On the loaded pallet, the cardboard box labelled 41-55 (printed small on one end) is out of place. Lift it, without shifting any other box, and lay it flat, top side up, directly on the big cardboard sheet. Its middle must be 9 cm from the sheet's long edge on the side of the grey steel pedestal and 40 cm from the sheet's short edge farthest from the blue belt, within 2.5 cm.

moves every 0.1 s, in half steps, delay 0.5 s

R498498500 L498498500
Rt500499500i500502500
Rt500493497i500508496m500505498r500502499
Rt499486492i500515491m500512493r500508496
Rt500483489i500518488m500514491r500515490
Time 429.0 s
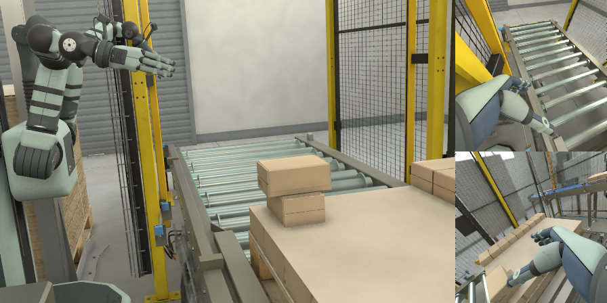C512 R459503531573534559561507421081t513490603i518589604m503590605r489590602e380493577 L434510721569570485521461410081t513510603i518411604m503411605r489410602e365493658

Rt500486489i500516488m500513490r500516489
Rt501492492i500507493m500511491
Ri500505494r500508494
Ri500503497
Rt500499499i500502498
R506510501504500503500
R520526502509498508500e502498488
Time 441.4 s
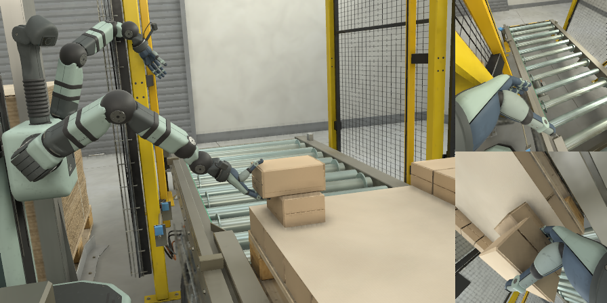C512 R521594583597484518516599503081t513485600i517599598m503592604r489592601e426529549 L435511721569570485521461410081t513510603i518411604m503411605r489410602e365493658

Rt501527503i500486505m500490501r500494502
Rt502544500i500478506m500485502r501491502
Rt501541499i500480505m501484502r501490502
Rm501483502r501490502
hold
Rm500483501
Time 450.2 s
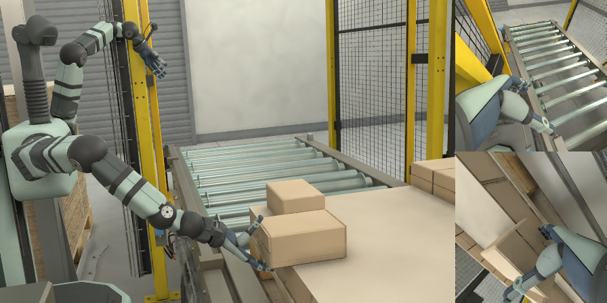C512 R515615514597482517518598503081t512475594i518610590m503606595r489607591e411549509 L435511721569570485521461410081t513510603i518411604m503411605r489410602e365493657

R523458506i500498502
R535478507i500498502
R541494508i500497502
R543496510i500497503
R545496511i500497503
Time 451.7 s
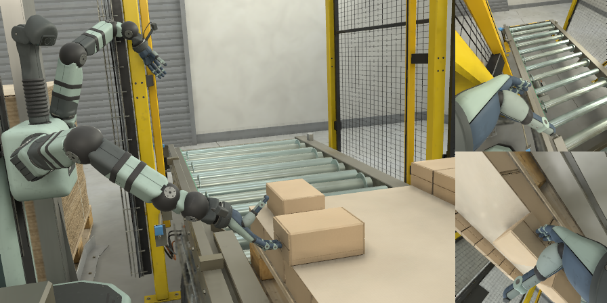C512 R522602515596480518519598504081t513475595i517604595m504604596r489605593e413545512 L434510721569570485521461410081t513510603i518411604m503411605r489410602e365493657

R425460488
R440468493
R462480495
R482490499
hold
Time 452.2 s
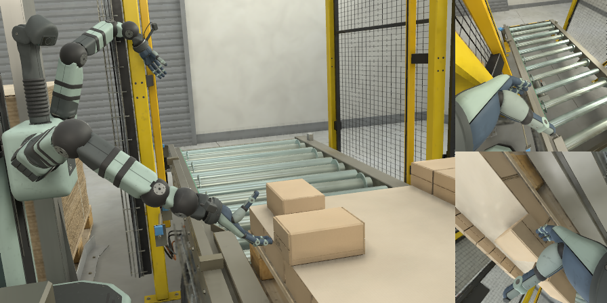C512 R514597514596480517520598504081t513475595i517604595m504605596r489605593e408541508 L435510721569570485521461410081t513510603i518411604m503411605r489410602e365493657

hold
hold
hold
hold
R498500500
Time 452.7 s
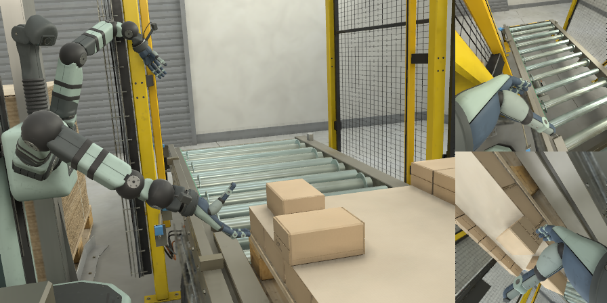C512 R503592512596479517520598504081t513475595i517604595m503604596r489605593e395534502 L435510721569570485521461410081t513510603i518411604m503411605r489410602e365493658

hold
hold
hold
hold
hold
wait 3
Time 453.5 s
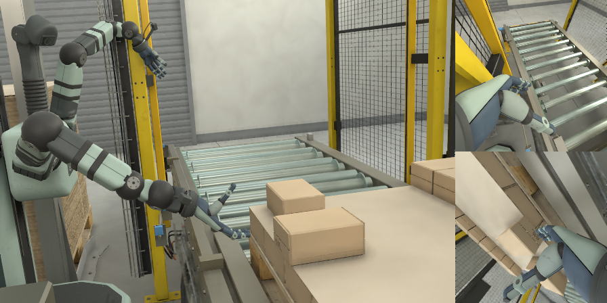C512 R503592512596479517520598504081t513475595i517604595m503604596r489605593e395535502 L434510721569570485521461410081t513510603i518411604m503411605r489410602e365493657

hold
hold
hold
hold
hold
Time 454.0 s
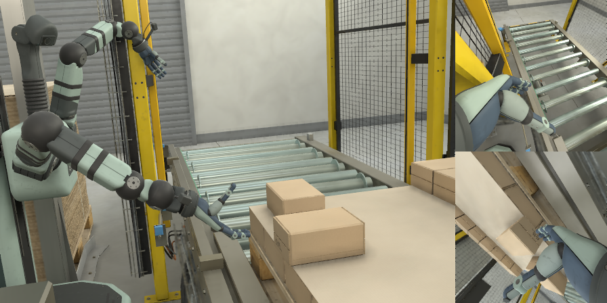C512 R503592512596479517520598504081t513475595i517604595m503604596r489605593e395535502 L434510721569570485521461410081t513510603i518411604m503411605r489410602e365493657

done
